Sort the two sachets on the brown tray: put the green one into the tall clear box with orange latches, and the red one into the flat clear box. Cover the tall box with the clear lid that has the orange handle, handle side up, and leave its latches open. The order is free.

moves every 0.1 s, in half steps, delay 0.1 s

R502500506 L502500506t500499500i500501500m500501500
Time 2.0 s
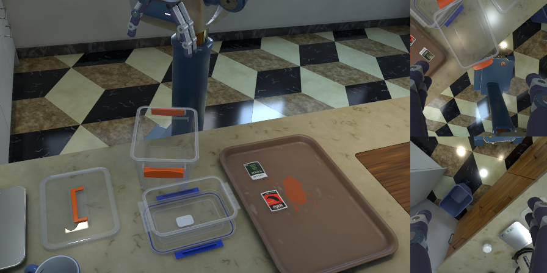C541 R381583483500600500591500458126t500425646i512574647m488574647e418523562 L483592436500600500409500542126t500575645i512426647m488426647e520523513

R502496504 L516506498500496500500t500488500i500512500m500512500
L538522487500490500500i500512500m500512500
L564538475500482500500t500489500i500511500m500511500
L585550468502476500500t500493499i500511499m500511499
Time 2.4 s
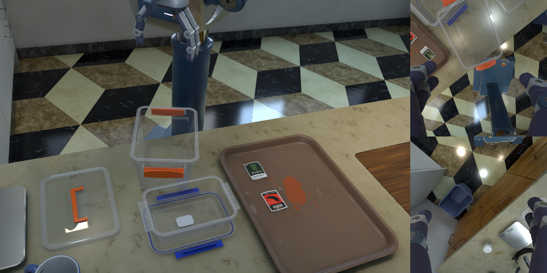C541 R381583483500600500591500458126t500425646i512574647m488574647e418523562 L489596433500600501407500537108t500563646i512438647m488438647e525524510

L595558464500472498500t500494500i500511500m500511500
L597560464500472498500t500494500i500511500m500511500
L597560464500472498500t500494500i500512500m500512500
L597560464500472496500t500493500i500512500m500512500
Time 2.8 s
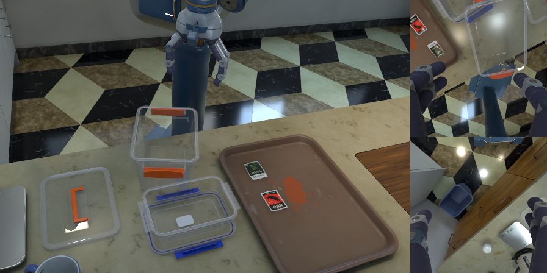C541 R381583483500600500591500458126t500425646i512574647m488574647e418523562 L506607425499600502402499521090t500557646i512449647m488449647e537527503

L599560462500472496500t500492500i500512500m500512500
L601560462500472496500t500491500i500512500m500512500
L603560464500470496500t500491500i500512500m500512500
L603560466500470496500t500491500i500505500m500505500
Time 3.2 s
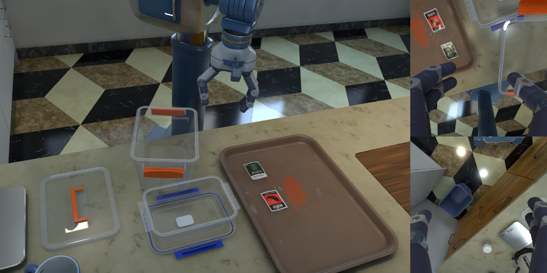C541 R381583483500600500591500458126t500425646i512574647m488574647e418523562 L525620417500600503400500501067t500547646i512464647m488464647e551535494

L599558466500472496500t500491500i500505500m500505500
L601558468502472496500t500489500i500503500m500503500
L603558468502470496500t500499500i500501500m500501500
L601558468500470496500t500493499i500508499m500508499
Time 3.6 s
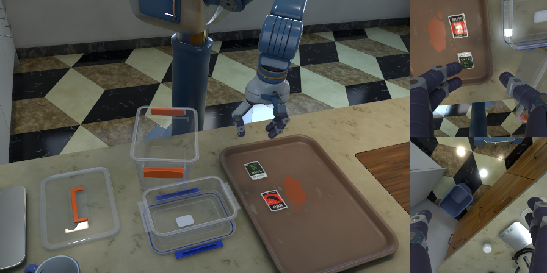C541 R381583483500600500591500458126t500425646i512574647m488574647e418523562 L544632409500600505402501482049t500536646i512470647m488470647e562546487

L587550472498476494500t500495500i500501500m500501500
L570540479498480496500
L546522491500488496500t500497500i500501500m500501500
L524506502500494498500i500499500m500499500
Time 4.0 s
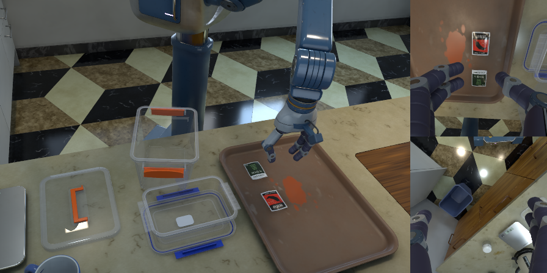C541 R381583483500600500591500458126t500425646i512574647m488574647e418523562 L559643402501600505406503466042t500531646i512472647m488472647e567557481

hold
L504496510
hold
R502504504 L506502508
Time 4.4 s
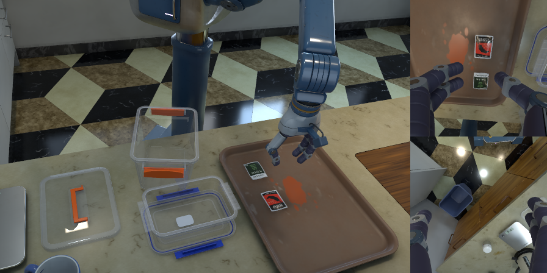C541 R381583483500600500591500458126t500425646i512574647m488574647e418523562 L560643402502600505406503466042t500530645i512471647m488471647e567558480

R502516504e479544454 L506516510e459538469
R502534504e479560454 L506532510e461556469
R502548504e479572454 L506548510e461568469
R502550502e479568454 L506548508e459568467
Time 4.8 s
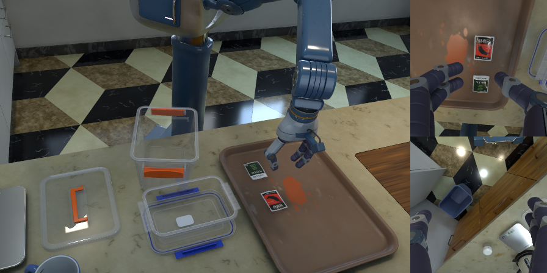C541 R381588483500600500591500458126t500425646i512574647m488574647e418526562 L561648402502600505406503466042t500530645i512471647m488471647e566562480

R502548504e479568456 L506546510e461566469
R502542504e479566456 L504540510e461562471
R502538506e479566456 L504536510e461562471
R502534504e479566456 L506532510e461560471
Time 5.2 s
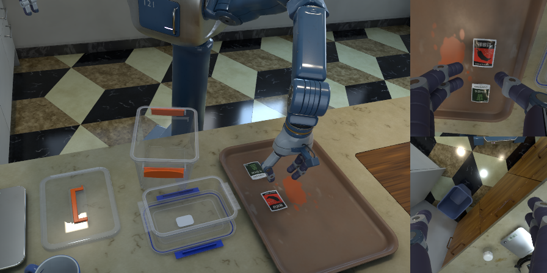C541 R381598483500600500591500458126t500425646i512574647m488574647e418535561 L560658402502600505406503466042t500530645i512471647m488471647e566571480

R502522504e479562456 L506520510e463554473
hold
hold
hold
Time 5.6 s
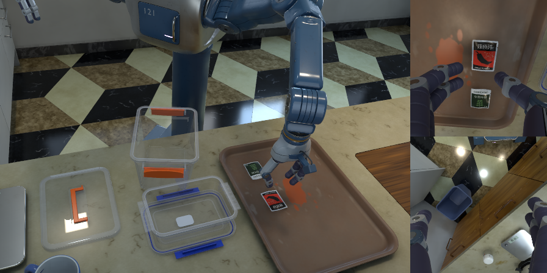C541 R381602483500600500591500458126t500425646i512574647m488574647e418542561 L560662402502600505406503466042t500530645i512471647m488471647e566578480

hold
hold
L502526502496498498500
L500550496494500498500
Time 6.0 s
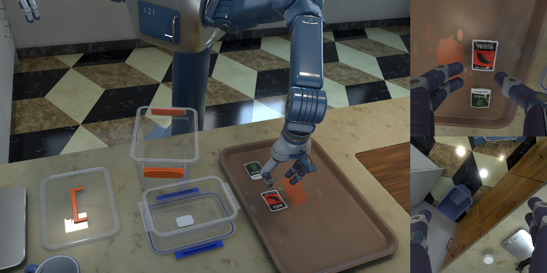C541 R381602483500600500591500458126t500425646i512574647m488574647e418542561 L560664401502600504406503465042t500530645i512471647m488471647e566578480

L500560498494500498500
L502552500
L504540504
L504528506498500500500
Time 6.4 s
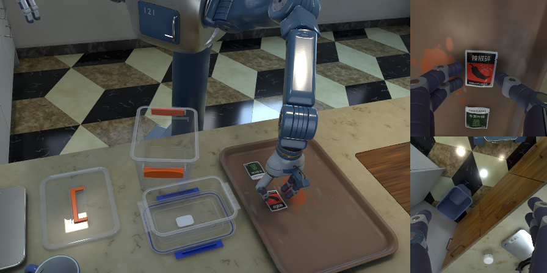C541 R381602483500600500591500458126t500425646i512574647m488574647e418542561 L560674399503600502406503466042t500530645i512471647m488471647e564581477

L504512510
hold
hold
hold
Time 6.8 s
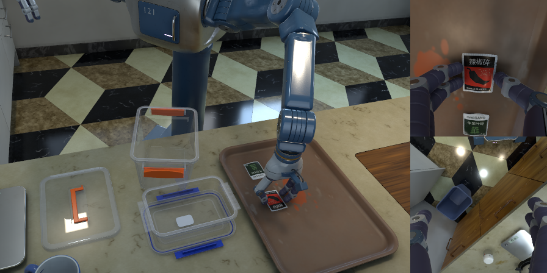C541 R381602483500600500591500458126t500425646i512574647m488574647e418542561 L559676399502600500406502466041t500529645i512471647m488471647e564583476

Lt500497501i500505500m500505500
hold
Lt500496501i500505500m500505500
L508506510t500496500i500505500m500505500
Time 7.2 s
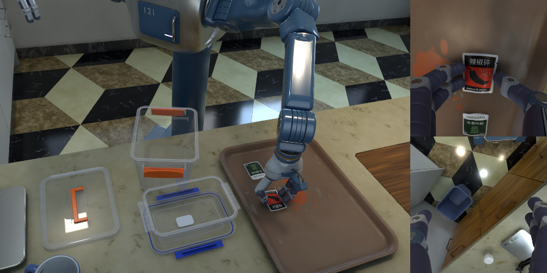C541 R381602483500600500591500458126t500425646i512574647m488574647e418542561 L559676399502600500406502466036t500528645i512475647m488475647e564583476

Lt500495500i500505500m500505500
Lt500495500i500505500m500505500
Li500505500m500505500
Lt500495500i500505500m500505500
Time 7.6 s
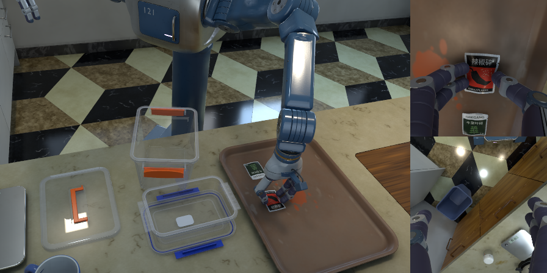C541 R381602483500600500591500458126t500425646i512574647m488574647e418542561 L559676399502600500406502466029t500526646i512480647m488480647e564583476

Lt500495500i500505500m500505500
Lt500499500i500505500m500505500
Li500505500m500505500
Li500505500m500505500
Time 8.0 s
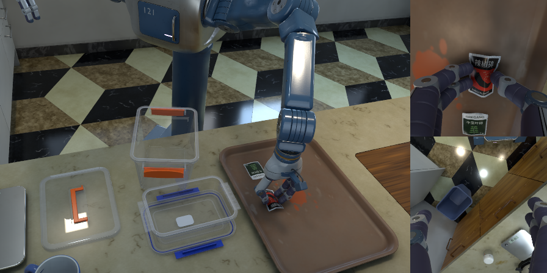C541 R381602483500600500591500458126t500425646i512574647m488574647e418542561 L559676399502600500406502466022t500525646i512486647m488486647e564583476

Li500505500m500505500
Li500505500m500505500
Li500505500m500505500
Li500505500m500505500
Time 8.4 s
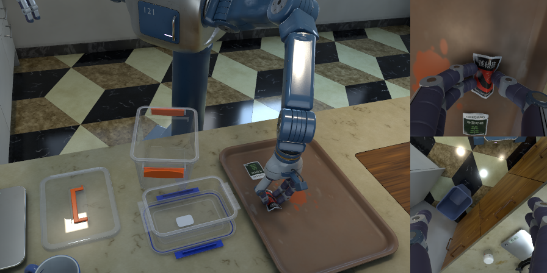C541 R381602483500600500591500458126t500425646i512574647m488574647e418542561 L559676399502600500406502466017t500525645i512492647m488492647e564583476

Li500505500m500505500
Li500505500m500505500
Li500505500m500505500
Lt500496499i500503499m500502499
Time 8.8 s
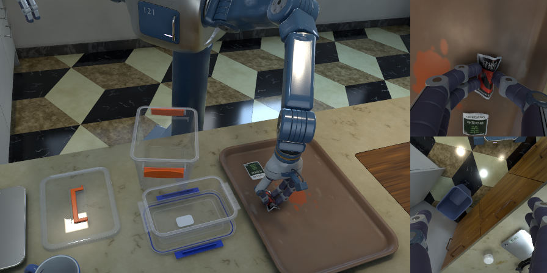C541 R381602483500600500591500458126t500425646i512574647m488574647e418542561 L559676399502600500406502466011t500526646i512497647m488497647e564583476

Lt500488497i500507497m500506497
Lt500482494i500510494m500510494
Lt500483494i500510494m500511494
Lt500489496i500508496m500509496
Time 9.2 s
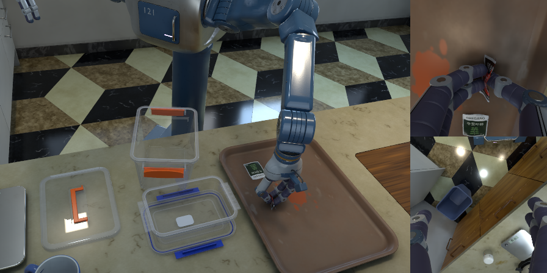C541 R381602483500600500591500458126t500425646i512574647m488574647e418542561 L559677399502600500406502466000t500516643i512503644m488502644e564583476

hold
hold
L508498510
L508490510t500490497
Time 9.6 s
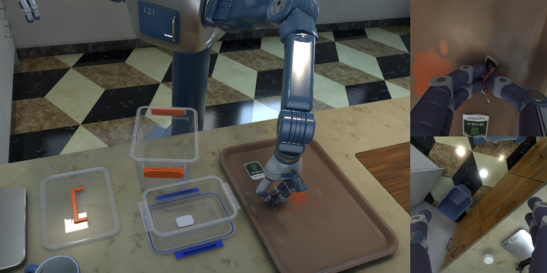C541 R381602483500600500591500458126t500425646i512574647m488574647e418542561 L559677399502600500406502466000t500515642i512502645m488503644e564583476

L504474508i500509495
L496452506500498500500t500490497i500510495
L484442502m500510495
L474448500498498502500i500511494
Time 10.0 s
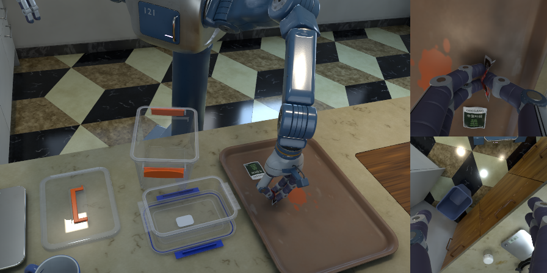C541 R381602483500600500591500458126t500425646i512574647m488574647e418542561 L558671399502600501406502466000t500513642i512501646m488501646e564581477

L478464498t500491497i500512494m500512494
L490482502
Li500513493m500513493
hold
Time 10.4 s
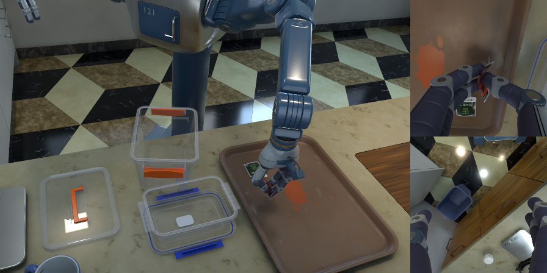C541 R381602483500600500591500458126t500425646i512574647m488574647e418542561 L554665397501600500406501466000t500512642i512500647m488500646e561578477

hold
L506498510t500491497
hold
hold
